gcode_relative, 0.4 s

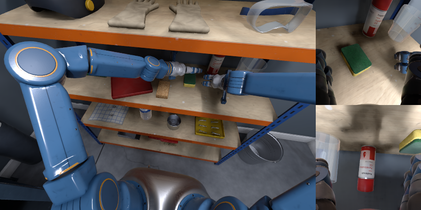R 564 -200 106, 76 -6 -65, 4 100 -4, 115, tips 0 -72 116, 15 70 117, -15 70 117. L 592 -26 139, 66 -63 -40, -53 -77 36, 115, tips 0 72 116, 15 -71 117, -15 -71 117. Camera 54 13 534, 60 10 -79, 17 -99 0

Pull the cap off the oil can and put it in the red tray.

T1 G91 G1 X66.2 Y5.4 Z-16.6 A0.4 B-6.0 C-2.1 S114.6
T2 G91 G1 X68.5 Y-56.7 Z12.8 A0.4 B-14.4 C-3.3 S114.6
